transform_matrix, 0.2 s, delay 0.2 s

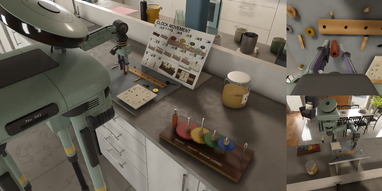R 602 311 58, 0 0 -100, 7 -100 0, 27. Base. Camera -66 -660 719, 51 62 -60, 75 -66 -5
matrix: 0.998 0.065 0.003 0.602 0.065 -0.998 -0.003 0.311 0.003 0.003 -1.000 0.058; gripper: 0.027
base: 0.000 0.000 0.000

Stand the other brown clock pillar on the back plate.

matrix: 0.998 0.065 0.003 0.602 0.065 -0.998 -0.003 0.311 0.003 0.004 -1.000 0.058; gripper: 0.010
